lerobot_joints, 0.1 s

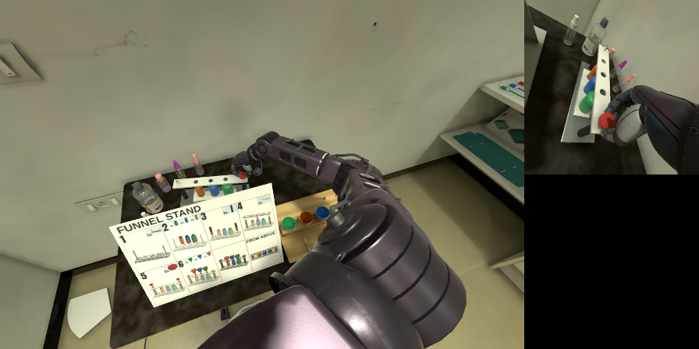R joints 21 52 -29 82 67 -48 -20, 501 -318 131, -1 0 -100, 90 44 -1, 20, tips 9 23 104, 20 56 105, 5 54 104, -8 34 51, -17 34 46. Torso joints 780. Base. Head -42 52. Camera 105 -55 743, 45 -41 -79, -68 -74 0
{"j1.pos": 21.0, "j2.pos": 51.8, "j3.pos": -29.4, "j4.pos": 82.2, "j5.pos": 67.1, "j6.pos": -48.1, "j7.pos": -20.3, "grip.pos": 24, "thumb_x.pos": 9.1, "thumb_y.pos": 22.7, "thumb_z.pos": 104.0, "index_x.pos": 20.3, "index_y.pos": 55.7, "index_z.pos": 104.9, "middle_x.pos": 5.0, "middle_y.pos": 54.0, "middle_z.pos": 104.3, "ring_x.pos": -8.3, "ring_y.pos": 33.6, "ring_z.pos": 51.0, "little_x.pos": -17.4, "little_y.pos": 33.7, "little_z.pos": 46.1, "t1.pos": 779.7, "forward.pos": 0.0, "left.pos": 0.0, "turn_left.pos": 0.0, "pan.pos": -42.5, "tilt.pos": 52.4}

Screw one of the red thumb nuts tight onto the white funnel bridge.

{"j1.pos": 14.1, "j2.pos": 46.8, "j3.pos": -21.0, "j4.pos": 90.6, "j5.pos": 40.8, "j6.pos": -52.6, "j7.pos": 12.4, "grip.pos": 6, "thumb_x.pos": 12.1, "thumb_y.pos": 29.7, "thumb_z.pos": 102.0, "index_x.pos": 19.3, "index_y.pos": 53.7, "index_z.pos": 103.9, "middle_x.pos": 5.0, "middle_y.pos": 52.0, "middle_z.pos": 103.3, "ring_x.pos": -8.3, "ring_y.pos": 33.5, "ring_z.pos": 50.3, "little_x.pos": -17.0, "little_y.pos": 33.9, "little_z.pos": 45.8, "t1.pos": 779.7, "forward.pos": 0.0, "left.pos": 0.0, "turn_left.pos": 0.0, "pan.pos": -42.4, "tilt.pos": 52.4}
